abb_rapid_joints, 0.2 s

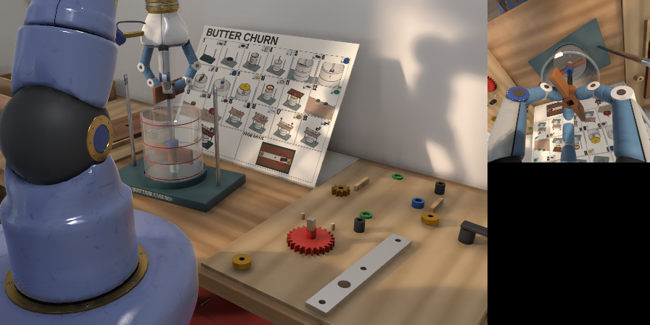R joints -21 25 17 95 -10 61 1, 458 261 197, 2 -2 -100, 76 65 0, 17, tips 0 -16 132, 17 9 132, -13 7 132. Torso joints 584. Base. Camera -221 -488 475, 70 59 -39, 64 -77 -1
MoveAbsJ [-21.4,25.5,16.6,94.6,-9.7,60.8,0.7], vmax, fine, tool0;
g_MoveTo 16.9;
Set_thumb [0.0,-15.7,132.2];
Set_index [16.6,8.8,132.2];
Set_middle [-13.1,7.0,132.1];
Set_torso [584.0];
Set_base [0.0,0.0,0.0];

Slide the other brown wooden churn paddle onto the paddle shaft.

MoveAbsJ [-21.5,25.9,16.5,95.1,-9.9,59.8,0.9], vmax, fine, tool0;
g_MoveTo 2.3;
Set_thumb [0.0,-12.2,130.0];
Set_index [8.7,5.3,127.9];
Set_middle [-6.0,4.2,127.6];
Set_base [0.0,-0.1,0.0];
